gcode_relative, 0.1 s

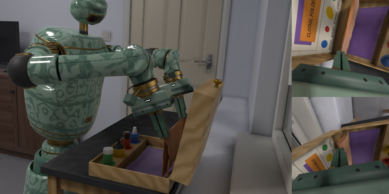R 631 -380 152, 38 13 -92, -92 -1 -38, 3. L 632 -160 152, 37 -27 -89, -92 0 -39, 3. Base. Camera 822 -1076 394, -33 92 -19, 94 35 5

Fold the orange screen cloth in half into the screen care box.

T1 G91 G1 X-5.5 Y0.2 Z-9.7 A0.0 B1.0 C0.0 S5.6
T2 G91 G1 X-5.4 Y0.2 Z-10.1 A0.0 B1.1 C0.0 S5.4
